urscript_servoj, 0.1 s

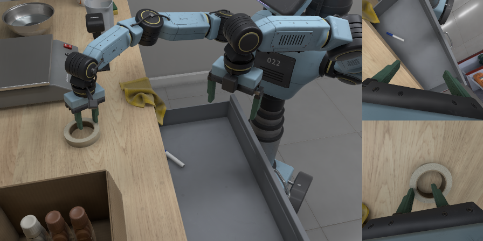R joints 108 34 -116 41 -71 86 -70, 611 -412 195, 10 -4 -99, 96 -27 11, 44. L joints 135 -3 -123 50 -36 98 -138, 486 17 381, 0 0 -100, 0 100 0, 110. Torso joints 157. Camera 1127 262 981, -61 -38 -70, -54 84 1
servoj([1.8871, 0.5972, -2.0215, 0.7235, -1.2435, 1.4945, -1.2177]) # right
rq_move(153) # right
servoj([2.3541, -0.0437, -2.1517, 0.8692, -0.6196, 1.7095, -2.4034]) # left
rq_move(0) # left
set_torso([0.157])

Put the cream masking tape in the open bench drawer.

servoj([1.8868, 0.5981, -2.0210, 0.7258, -1.2423, 1.4952, -1.2171]) # right
servoj([2.3544, -0.0436, -2.1515, 0.8701, -0.6196, 1.7091, -2.4030]) # left
